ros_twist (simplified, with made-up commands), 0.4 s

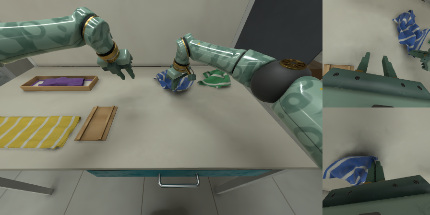R 717 -69 848, 17 12 -98, -65 76 -2, 2. L 674 150 938, 42 -17 -89, -7 -98 16, 36. Base. Head 0 46. Camera 235 0 1189, 70 0 -72, 0 -100 0

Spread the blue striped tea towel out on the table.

right_twist: {linear: {x: -0.147, y: -0.093, z: 0.042}, angular: {x: -0.11, y: 0.11, z: 0.21}}
right_gripper: {position: 0.000}
left_twist: {linear: {x: 0.000, y: 0.000, z: 0.000}, angular: {x: 0.00, y: 0.00, z: 0.00}}
left_gripper: {position: 0.036}
cmd_vel: {linear: {x: 0.000, y: 0.000}, angular: {z: 0.000}}
head: {pan: 0.00, tilt: 0.00}
